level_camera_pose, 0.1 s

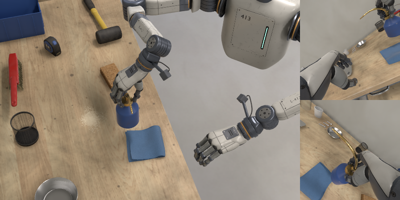R -52 1250 1028, 0 100 -5, -93 -2 -37, 32, tips 15 31 124, 21 76 126, 4 79 125, -12 71 121, -28 75 109. L 189 1275 833, -40 91 -14, 85 42 31, 44, tips 15 -17 125, 21 -76 125, 4 -77 126, -13 -77 121, -28 -79 109. Camera 1436, 1 77 64, 100 -1 0
R487813507500600495407498463032t500500500i500500500m500500500r500500500l500500500 L547819458460591486585542531044t500500500i500500500m500500500r500500500l500500500

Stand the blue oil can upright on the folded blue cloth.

R495817500501600495411499455017t502520493i499487498m501492498 Ll500501500
